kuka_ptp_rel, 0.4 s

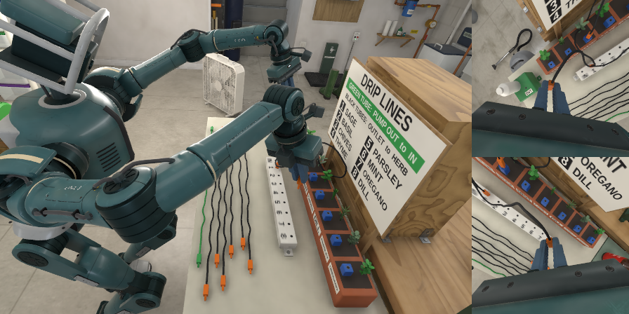R joints 116 25 -98 69 -82 84 -8, 609 -142 1021, 36 5 -93, 74 -62 25, 11. L joints 117 27 -101 55 -80 86 -23, 645 234 1047, 37 -2 -93, -71 -65 -27, 11. Torso joints 250. Base. Camera 429 -582 1435, 4 77 -64, 100 -1 6

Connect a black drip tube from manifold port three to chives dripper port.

R: PTP_REL {A1 -2.37, A2 -1.73, A3 2.37, A4 -7.28, A5 -2.58, A6 -10.52, A7 6.55}
R: GRIP(0.0)
L: PTP_REL {A1 1.91, A2 0.60, A3 -0.65, A4 17.29, A5 -2.86, A6 -12.72, A7 28.27}
L: GRIP(0.0)
